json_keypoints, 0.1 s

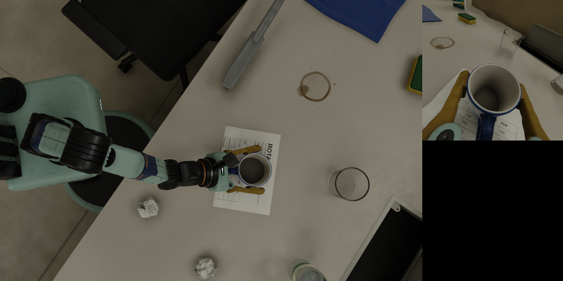R 501 -156 75, 88 -10 -47, -12 -99 0, 85. Camera 397 -168 1000, 1 11 -99, 98 -19 -1
{"arm": {"points": [396.1, -143.4, 131.5, 507.4, -103.8, 75.0, 494.8, -208.1, 74.8]}}

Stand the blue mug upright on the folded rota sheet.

{"arm": {"points": [394.9, -143.9, 129.7, 505.6, -108.6, 73.4, 494.6, -203.2, 73.1]}}
